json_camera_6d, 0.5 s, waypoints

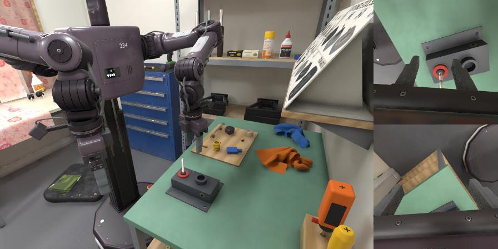R -217 124 481, 4 90 44, -50 -36 79, 110. L 26 82 732, 4 90 44, 60 33 -73, 54. Camera 534, -4 -90 -44
{"right": {"position": [-0.217, 0.124, 0.481], "rotation": [-0.866, 0.247, -0.435, -0.499, -0.364, 0.786], "gripper": 0.110}, "left": {"position": [0.026, 0.082, 0.732], "rotation": [0.799, -0.291, 0.527, 0.601, 0.330, -0.728], "gripper": 0.054}}

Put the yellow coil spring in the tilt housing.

{"right": {"position": [-0.216, 0.124, 0.482], "rotation": [-0.866, 0.246, -0.436, -0.499, -0.364, 0.787], "gripper": 0.110}, "left": {"position": [0.140, 0.065, 0.898], "rotation": [0.799, -0.293, 0.525, 0.600, 0.333, -0.727], "gripper": 0.054}}
